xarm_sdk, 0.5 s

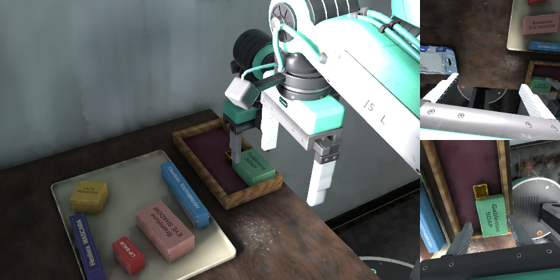R 354 -240 78, 0 0 -100, -99 -13 0, 64. L 424 -9 241, 0 0 -100, 0 -100 0, 110. Camera 696 359 620, -31 -74 -60, -92 39 0
right.set_servo_cartesian([353.6, -239.9, 78.1, -180.0, 0.1, -82.8])
right.set_gripper_position(496)
left.set_servo_cartesian([423.7, -8.7, 240.6, -179.9, 0.1, 0.0])
left.set_gripper_position(850)

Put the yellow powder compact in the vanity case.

right.set_servo_cartesian([447.9, -254.6, 95.3, -180.1, 0.1, -67.0])
right.set_gripper_position(538)
left.set_servo_cartesian([424.3, -8.8, 240.3, -179.9, 0.1, 0.0])
